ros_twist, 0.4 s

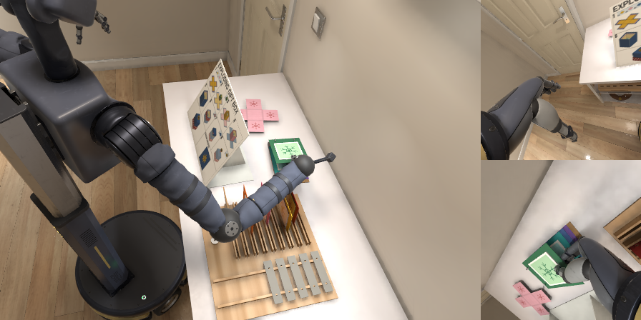R 580 -412 69, 60 73 -32, -1 -40 -92, 0, tips 16 43 123, 18 58 127, 4 55 126, -10 40 62, -21 39 56. L 317 374 342, 0 0 -100, -100 0 0, 96, tips 15 12 123, 21 -106 124, 4 -106 125, -13 -107 122, -28 -104 102. Base. Camera -168 -729 1002, 50 38 -78, 66 -75 6

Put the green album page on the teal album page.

right_twist: {linear: {x: 0.003, y: 0.003, z: -0.009}, angular: {x: -0.07, y: 0.06, z: 0.00}}
right_gripper: {position: 0.000}
right_thumb: {thumb_x: 0.000, thumb_y: 0.000, thumb_z: 0.000}
right_index: {index_x: 0.000, index_y: 0.000, index_z: 0.000}
right_middle: {middle_x: 0.000, middle_y: 0.000, middle_z: 0.000}
right_ring: {ring_x: 0.000, ring_y: 0.000, ring_z: 0.000}
right_little: {little_x: 0.000, little_y: 0.000, little_z: 0.000}
left_twist: {linear: {x: 0.000, y: 0.000, z: 0.000}, angular: {x: 0.00, y: 0.00, z: 0.00}}
left_gripper: {position: 0.096}
left_thumb: {thumb_x: 0.000, thumb_y: 0.000, thumb_z: 0.000}
left_index: {index_x: 0.000, index_y: 0.000, index_z: 0.000}
left_middle: {middle_x: 0.000, middle_y: 0.000, middle_z: 0.000}
left_ring: {ring_x: 0.000, ring_y: 0.000, ring_z: 0.000}
left_little: {little_x: 0.000, little_y: 0.000, little_z: 0.000}
cmd_vel: {linear: {x: 0.000, y: 0.000}, angular: {z: 0.000}}
